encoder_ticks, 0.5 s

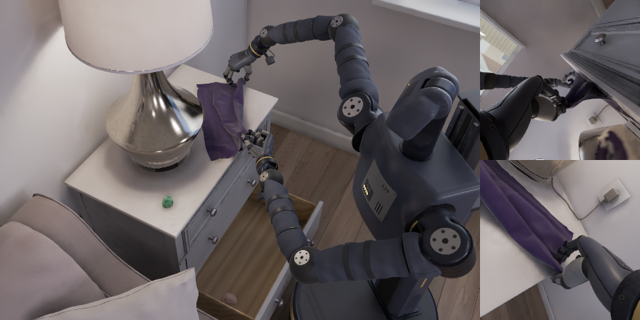R joints 51 111 -92 69 -15 37 102, 267 -771 761, 5 -7 -100, 99 -9 5, 31, tips 15 24 125, 24 70 125, 6 70 125, -10 40 66, -21 39 60. L joints 62 -18 -97 74 16 2 -53, 342 -427 829, 50 -86 5, 85 50 18, 0, tips 13 -39 125, 24 -48 125, 6 -50 127, -10 -43 56, -22 -42 51. Torso joints 533. Camera 692 661 2007, -19 -63 -75, -96 28 1
2629,3311,998,2830,1877,2469,3209,31,15,24,125,24,70,125,6,70,125,-10,40,66,-21,39,60,2755,1839,945,2888,2236,2069,1449,0,13,-39,125,24,-48,125,6,-50,127,-10,-43,56,-22,-42,51,533

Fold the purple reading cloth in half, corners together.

2613,3351,1059,2822,1831,2528,3255,31,15,24,125,23,70,125,6,70,125,-10,40,66,-21,39,60,2755,1838,944,2888,2236,2070,1449,0,20,-74,106,18,-31,117,4,-30,115,-10,-44,56,-21,-42,51,532
